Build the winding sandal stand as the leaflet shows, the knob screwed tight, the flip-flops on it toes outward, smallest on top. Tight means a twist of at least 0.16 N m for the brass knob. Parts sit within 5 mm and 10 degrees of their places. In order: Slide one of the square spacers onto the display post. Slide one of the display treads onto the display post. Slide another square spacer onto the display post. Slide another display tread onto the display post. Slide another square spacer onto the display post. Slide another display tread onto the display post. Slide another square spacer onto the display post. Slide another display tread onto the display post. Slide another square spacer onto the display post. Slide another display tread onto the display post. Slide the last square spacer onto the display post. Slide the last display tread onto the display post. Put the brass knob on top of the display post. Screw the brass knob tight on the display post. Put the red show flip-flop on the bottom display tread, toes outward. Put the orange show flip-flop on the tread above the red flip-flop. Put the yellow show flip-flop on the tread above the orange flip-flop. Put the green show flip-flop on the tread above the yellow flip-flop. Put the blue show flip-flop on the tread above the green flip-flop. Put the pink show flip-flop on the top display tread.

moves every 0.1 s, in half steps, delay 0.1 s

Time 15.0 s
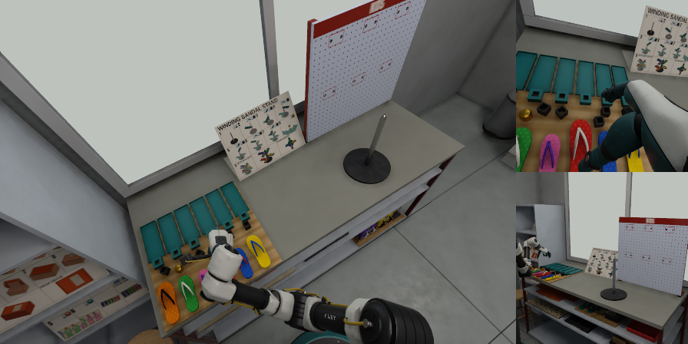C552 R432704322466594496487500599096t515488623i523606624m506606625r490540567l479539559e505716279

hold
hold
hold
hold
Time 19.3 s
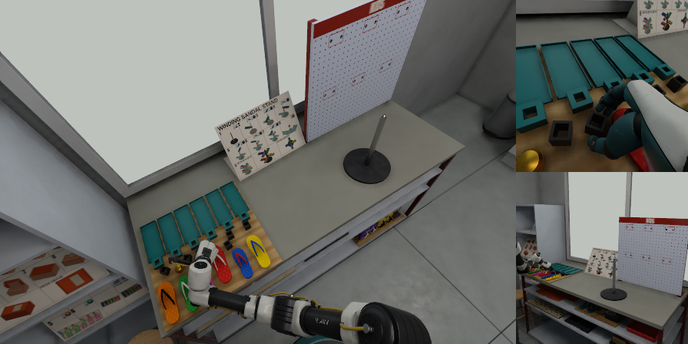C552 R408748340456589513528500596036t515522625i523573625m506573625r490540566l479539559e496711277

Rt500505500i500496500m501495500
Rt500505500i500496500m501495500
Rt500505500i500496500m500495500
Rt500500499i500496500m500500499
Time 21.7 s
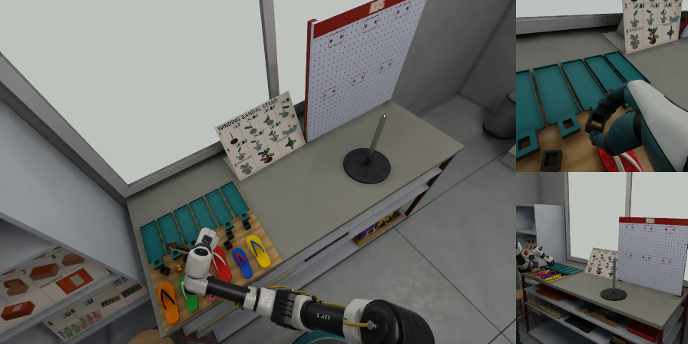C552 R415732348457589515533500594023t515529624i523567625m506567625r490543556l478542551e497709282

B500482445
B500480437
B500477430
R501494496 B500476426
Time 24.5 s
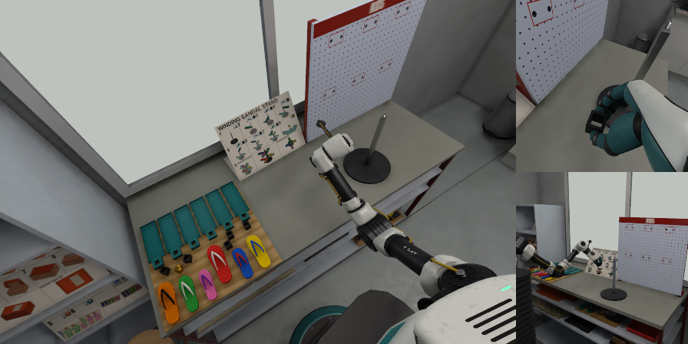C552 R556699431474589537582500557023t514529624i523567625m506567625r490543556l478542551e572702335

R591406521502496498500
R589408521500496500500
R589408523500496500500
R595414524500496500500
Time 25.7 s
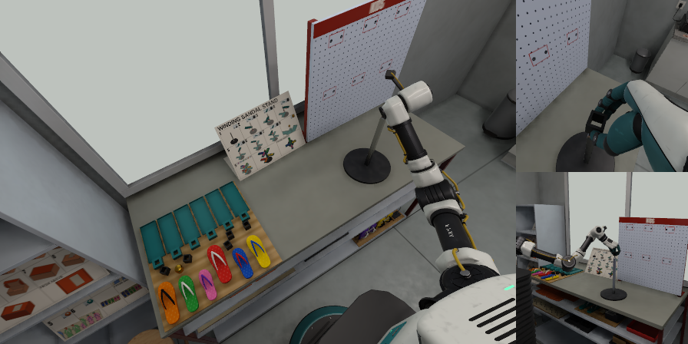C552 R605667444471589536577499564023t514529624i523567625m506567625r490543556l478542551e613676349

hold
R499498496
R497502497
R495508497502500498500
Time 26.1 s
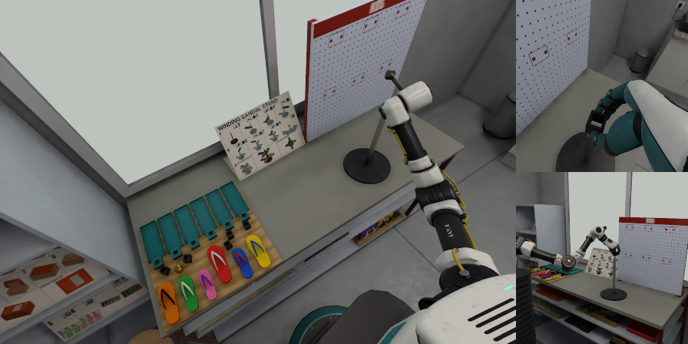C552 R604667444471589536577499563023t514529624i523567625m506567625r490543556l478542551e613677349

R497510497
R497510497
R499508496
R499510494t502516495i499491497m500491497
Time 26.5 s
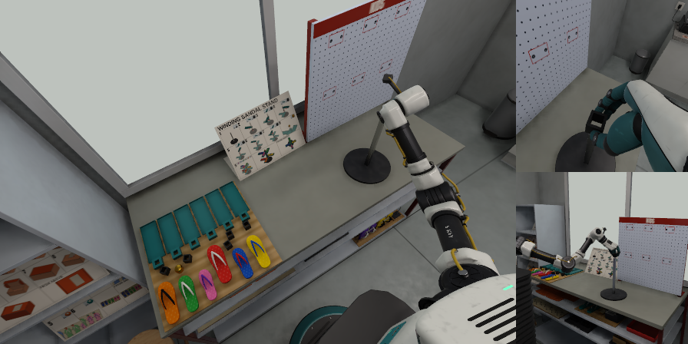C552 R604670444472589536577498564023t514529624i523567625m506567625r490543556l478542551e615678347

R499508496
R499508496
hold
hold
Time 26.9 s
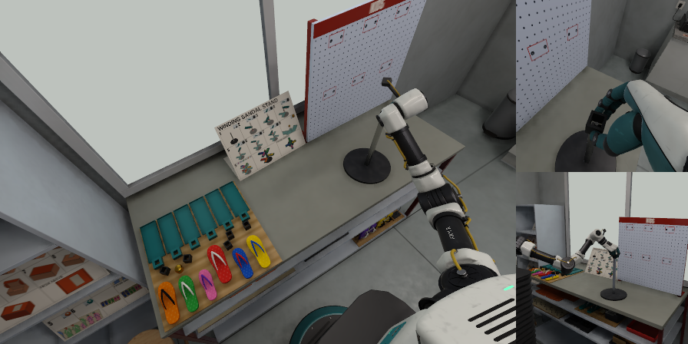C552 R604673443472589536577498563023t514528624i523566625m506566625r490543556l478542551e616679347

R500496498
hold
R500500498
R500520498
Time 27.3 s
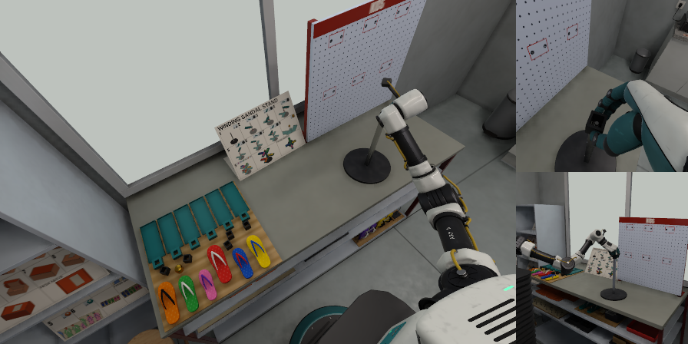C552 R604673443472589536577498563023t514528624i523566625m506566625r490543556l478542551e616679346

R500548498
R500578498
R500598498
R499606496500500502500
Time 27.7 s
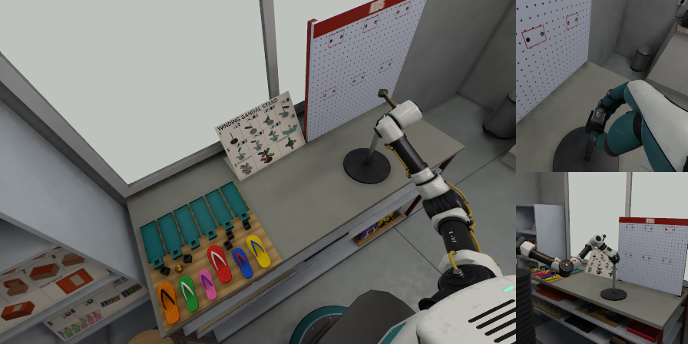C552 R604689443472589536577498563023t514528624i523566624m506566625r490543556l478542551e622685341

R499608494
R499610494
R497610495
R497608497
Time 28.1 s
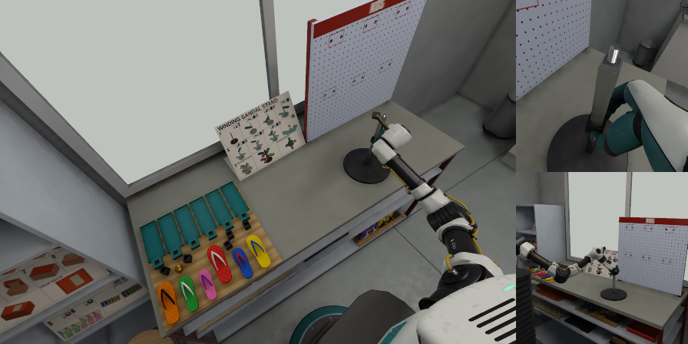C552 R604710443472589536577499564023t514528624i523566624m506566625r490543556l478542551e624691336

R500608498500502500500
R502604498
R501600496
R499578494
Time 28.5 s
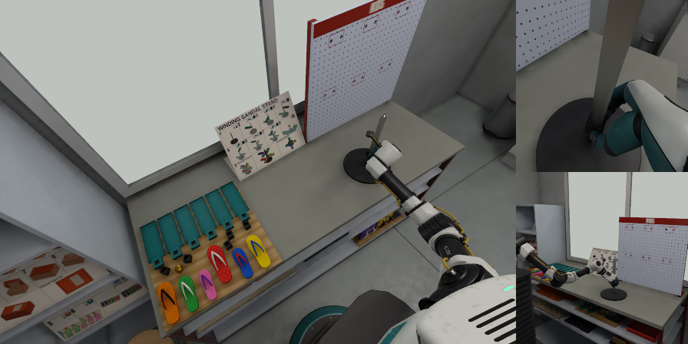C552 R604734443472589536578499563023t514528624i523566624m506566625r490543556l478542551e619700331

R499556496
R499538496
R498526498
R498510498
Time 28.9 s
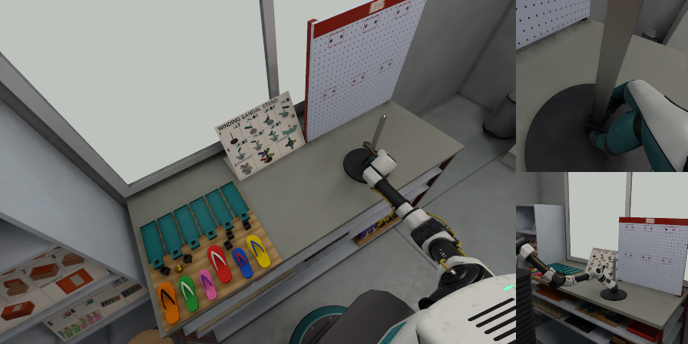C552 R604746443472589536578499563023t515528624i523566625m506566625r490543556l478542551e614704329

hold
R500498498
hold
Rt502513497i499494499m500494498
Rt501504499i500498499m500498499
Rt500499500i500501500m500501500
Rt500497500i500503500m500503500
Rt500495500i500505500m500505500
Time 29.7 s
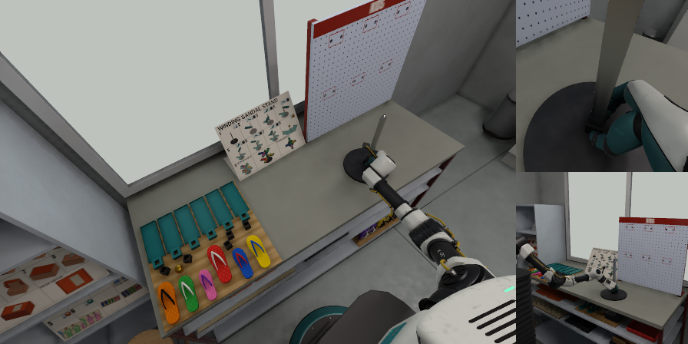C552 R604747443472589537578499563026t515527624i523568625m507568625r490543556l478542551e613704329

Rt500484500i500516501m500515500r500498503l500499501
Rt500487500i500512501m500512500r500499503l501498505
Ri500507500r500498506l500499504
Rr500499504l500499503
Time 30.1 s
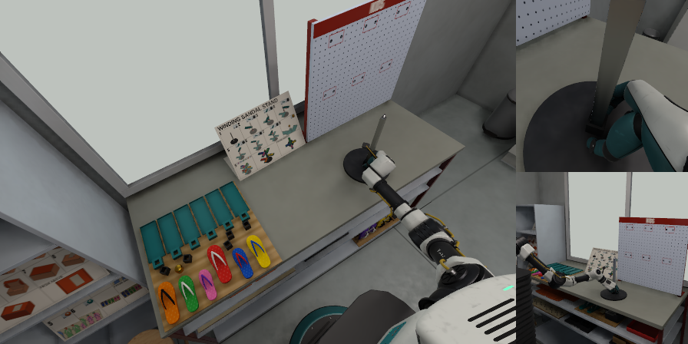C552 R604747443472589536578499563053t515513624i523581626m507581625r490542559l478540554e613705329

Rl500500502
R501492496r500500502
R506478490500500498500r500500502l501500502
R514462480497500497500r500500502
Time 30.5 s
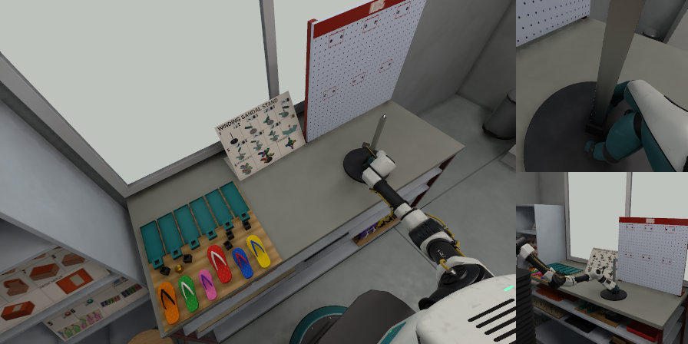C552 R604747443472589536578499563054t515512624i523581625m507582625r490541562l478540557e613704329

R522456460492502494500r500500502l500500502
R523462439488504490500r500500502
R502472416488512492500l500500501
R472482402491520496500
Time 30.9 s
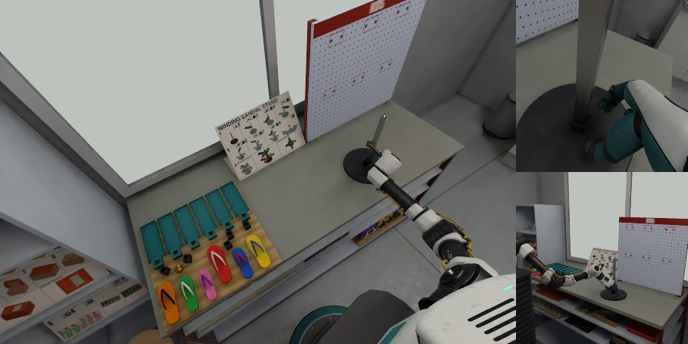C552 R608740436477592533579498562054t515512624i523581625m507582625r490541565l478540559e624702326

R443490402494526499500
R423494413496528499500
R403494434496532499500
R389494455496532501500
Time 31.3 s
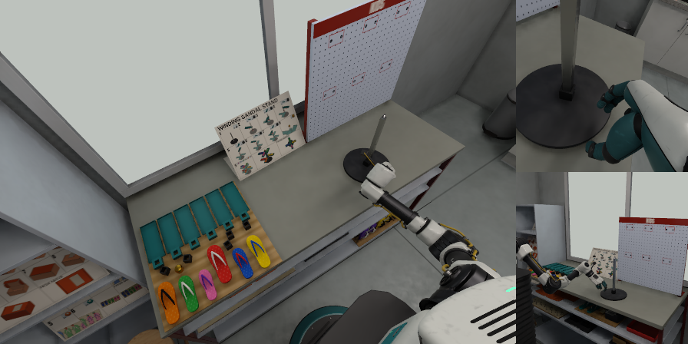C552 R596738414485593532589499545054t515512624i523581625m507582625r490541566l478540559e615712317

R383496479496530501500
R382498496496528501500
R387496509498524500500
R398496513498520500500
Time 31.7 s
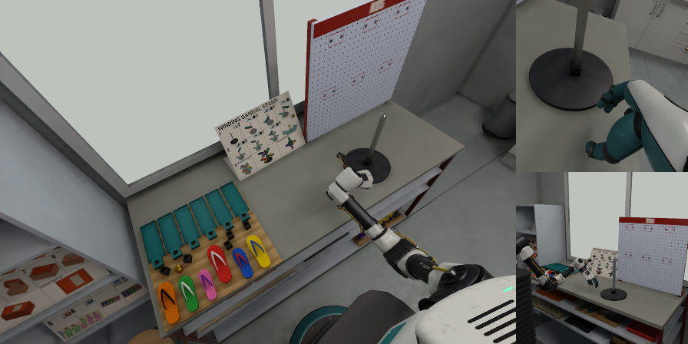C552 R575737411491594532596500526054t515512624i523581625m507582625r490541566l478540559e589717319

R425496511498514500500
R451494509500510500500
R476494503
hold
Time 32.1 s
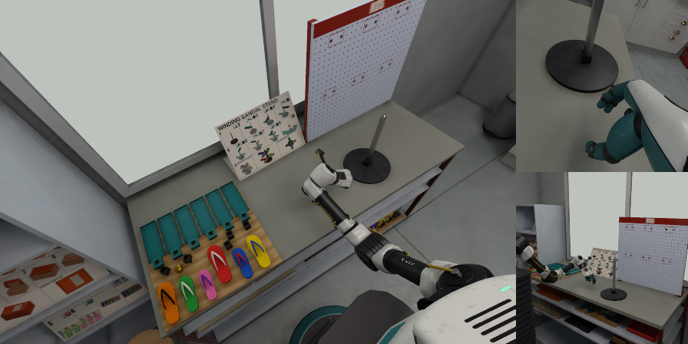C552 R558737414495595532599500514054t515512624i523581625m507582625r490541566l478540559e568711323

hold
hold
R500498498
B500501501
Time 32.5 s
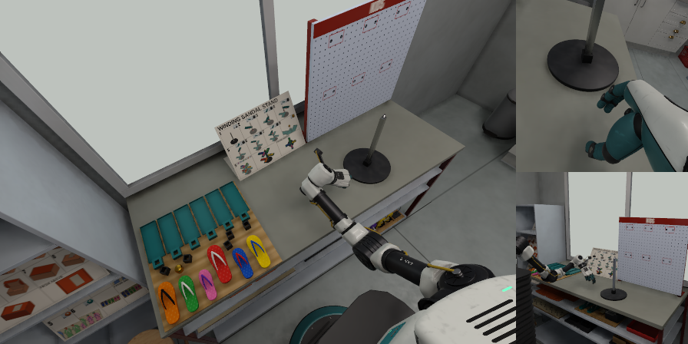C552 R558737414495594532599500515054t515512624i523581625m507582625r490541566l478540559e568711323

B502507507
B506519519
B511532532
B514543543
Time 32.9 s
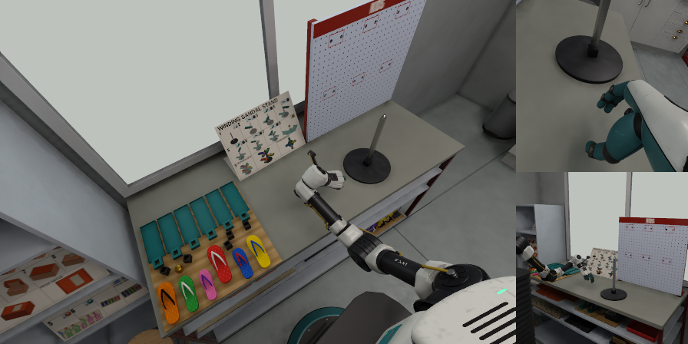C552 R547738412493594532598501518054t515512624i523581625m507582625r490541566l478540559e562711322

B516552552
B517557557
B517557557
B515554554
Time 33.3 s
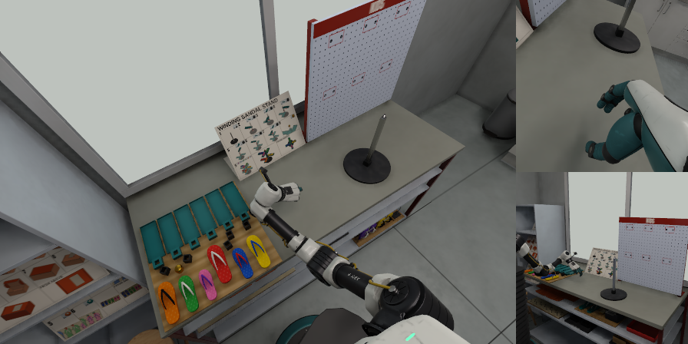C552 R490737395488594531593500536054t515512624i523581625m507582625r490541566l478540559e520711309

B514548548
B511537538
B508525527
B504512513
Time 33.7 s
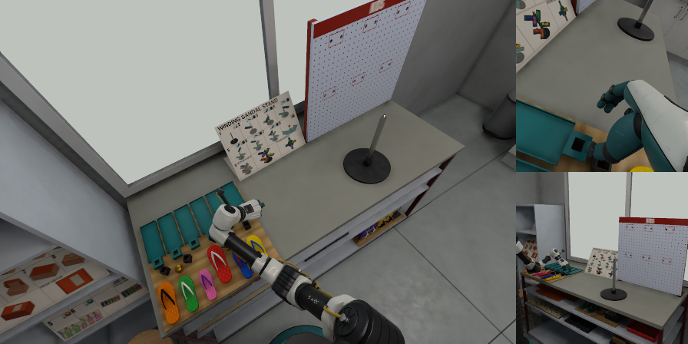C552 R456737379485594529588500547054t515512624i523581625m507582625r490541566l478540559e497711297

hold
hold
hold
hold
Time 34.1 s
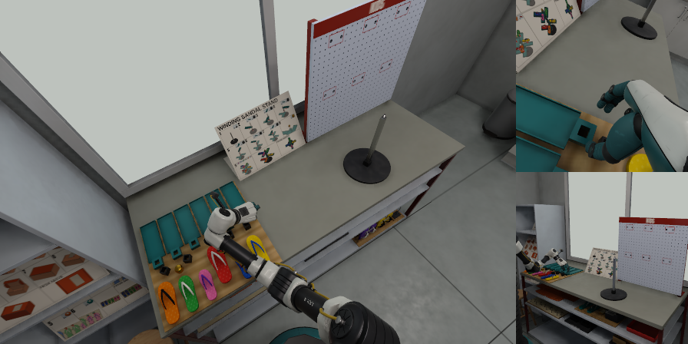C552 R456738379484594529588501547054t515512624i523581625m507582625r490541566l478540559e496711297

hold
hold
hold
hold
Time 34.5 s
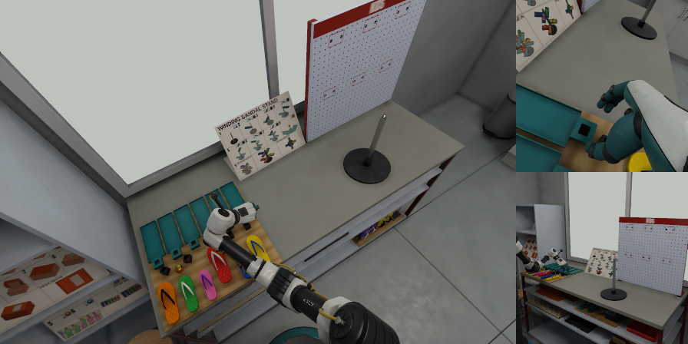C552 R455737378484594529588500547054t515512624i523581625m507582625r490541566l478540559e495711296

hold
hold
R492512502
R487528507
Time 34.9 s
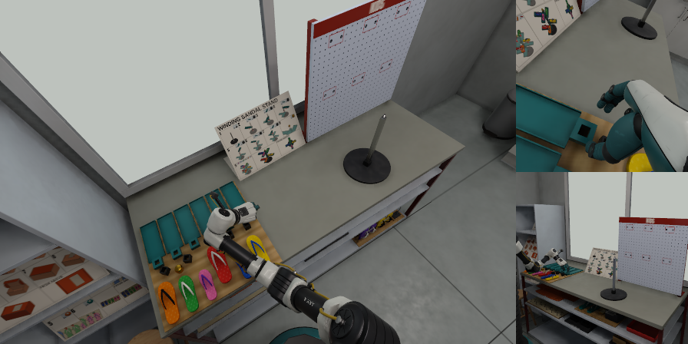C552 R455739379484594529588500547054t515512624i523581625m507582625r490541566l478540559e495710296

R486536509
R490536510500498500500
R494534508
R497526505
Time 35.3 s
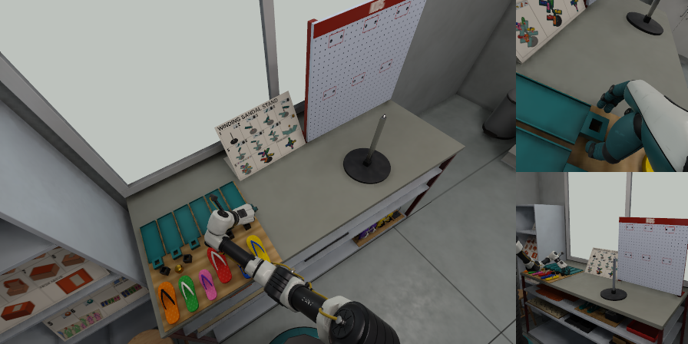C552 R453746381484595528588500548054t515512624i523581625m507582625r490541566l478540559e493709297

R498512500
hold
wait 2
Rt500505500i500495500m500495500
hold
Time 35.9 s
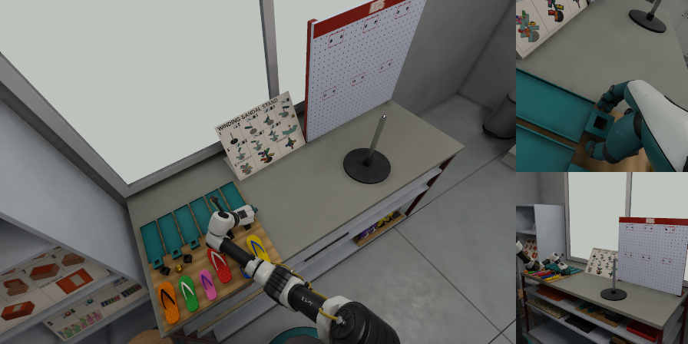C552 R452749382484595528588500548054t515512624i523581625m507582625r490541566l478540559e493709297

Rt500505500i500495500
Rt500504500i500496500m500495500
Rt500504500i500496500m500495500
Ri500496500m499495500
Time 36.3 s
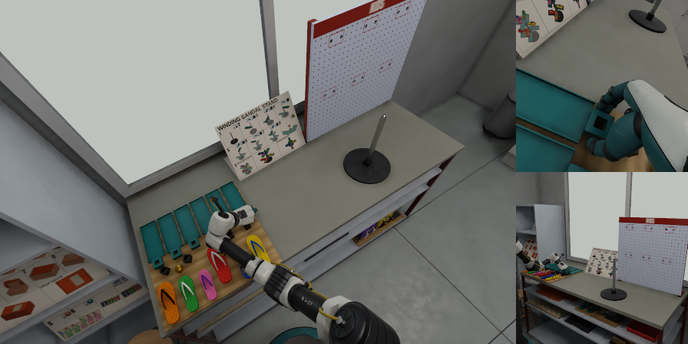C552 R452749382484595528588500548042t515518624i523575625m507577625r490541566l478540559e493709297

Rt500504500i500496500m499495500
Ri500501500m500495500
Rt500499500m500495500
Rm500498500
Rt501515497i500492499m499493498r500500499l501500499
Rt503531491i499484497m499486495r500500497l501500498
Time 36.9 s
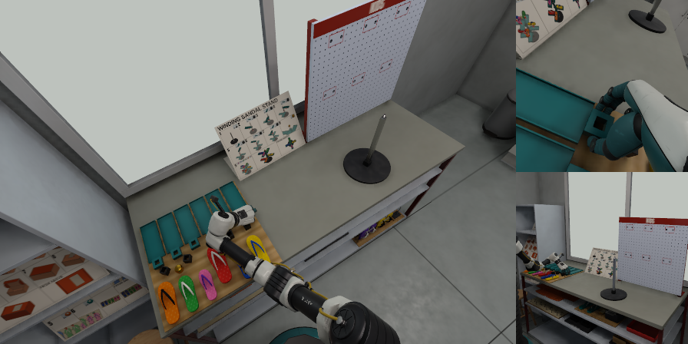C552 R452749382484595528588500548039t515519624i523574625m507573626r490541566l478540559e493709297

Rt504540485i498480495m499480492l501500497
R501484496502500502500i498480494m499480492r500500497
R501462496507500505500t504535487i498481495r500500497l500500498
R502436498512498506500t503528492i499485497m500485495l500500498
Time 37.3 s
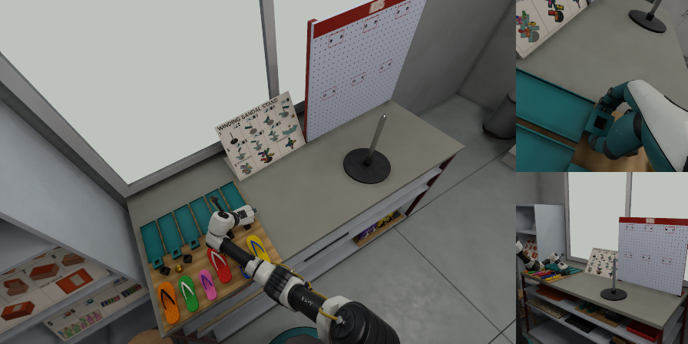C552 R452747382484594529588500548034t515523624i524572625m506572625r490541562l479540556e494710297

R504416499514494509500r500500497l500501498
R509412504508482510500t503532489i498483495m500484494l501501498
R513426513498464509500t504536487i498482495m499482494r500501497l500501498
R517438519491452504500t505540484i498480494m499480493l500501498
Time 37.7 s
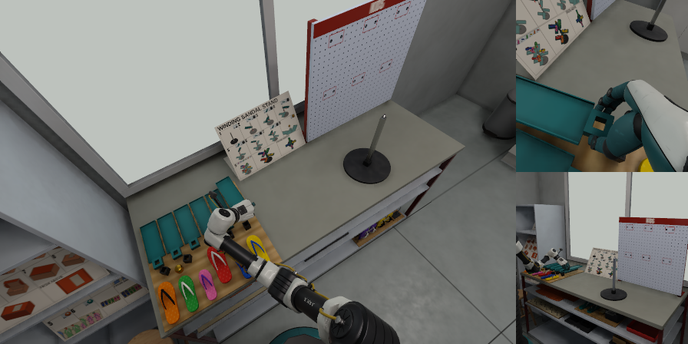C552 R453731383475591533583503556034t515522624i524571625m507571625r490541559l479541553e500712298

R515444521488446503500r500501498
R512444518489446505500l500501498
R511442514491444504500r499501499
R510442508495446503500
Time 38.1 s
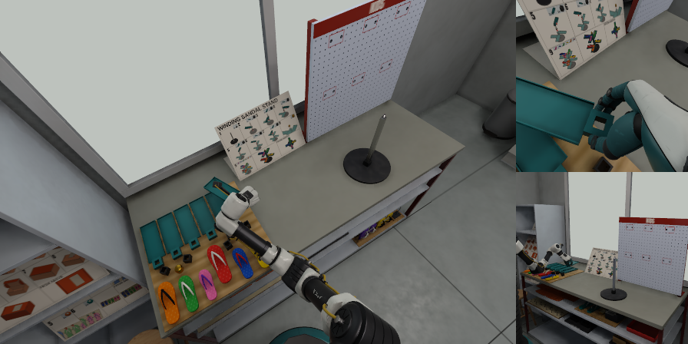C552 R455722386464592515559510580033t515522624i525571625m508571625r490542557l478542552e509710306

R510440506497446505500
R509438504497446505500
R509434504497446505500
R509434502499446506500
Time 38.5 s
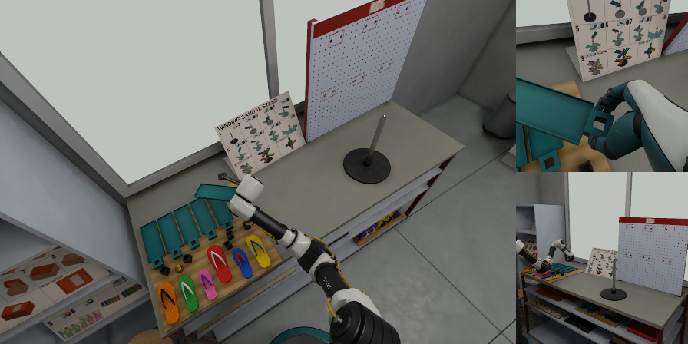C552 R457708387460591494517514598033t515522624i525571625m508571625r490542556l478542551e527701321

R508430498501446506500
R509430494501446506500
R510430492502446508500
R512430489504446507500
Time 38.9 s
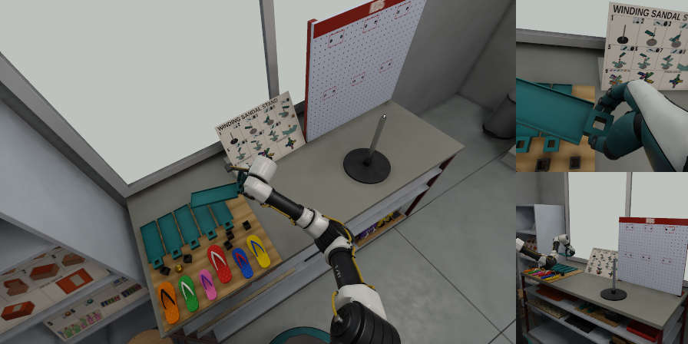C552 R459697387462590480482514597033t515522624i525571625m508571625r490542556l478542551e537691328

R513430487506446507500
R513428487506446509500
R511428485506446509500
R511430485506448509500
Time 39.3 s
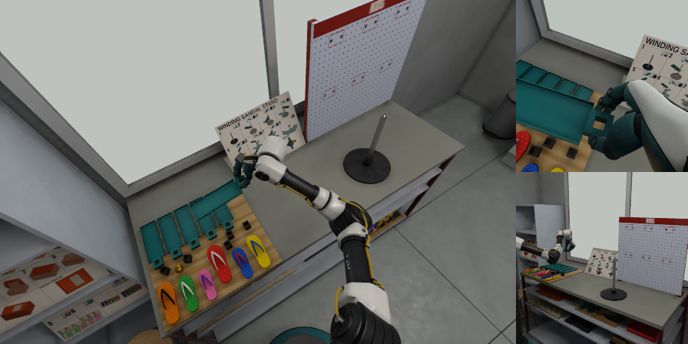C552 R462683384469590469444508582033t515522624i525571625m508571625r490542556l478542551e547677335

R511436483506452509500
R509446484504460507500t506540484i497480493m498481493r500501499
R507458486503470505500
R506472488501480504500
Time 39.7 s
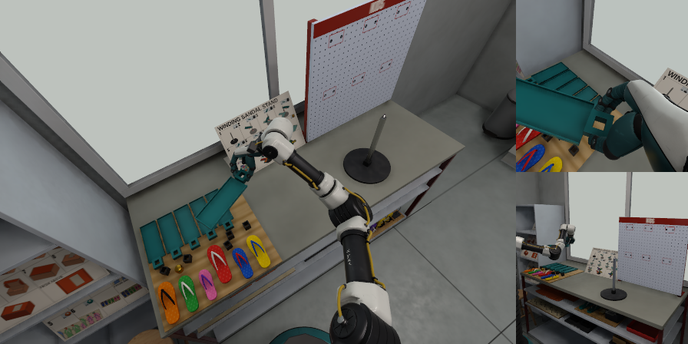C552 R464669380476590463417501555033t515522624i524571625m507571625r490543556l478542551e544669338

hold
hold
hold
B500499500
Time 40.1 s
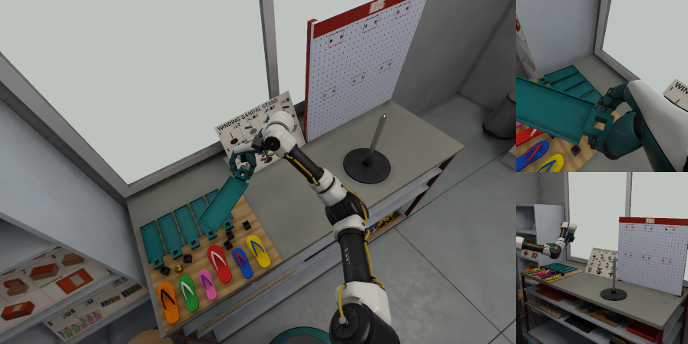C552 R465667379478590462414500550033t515522624i524571625m507571625r490543556l478542550e544669338

B499496498
B498492496
R504496499 B497487494
B496483491
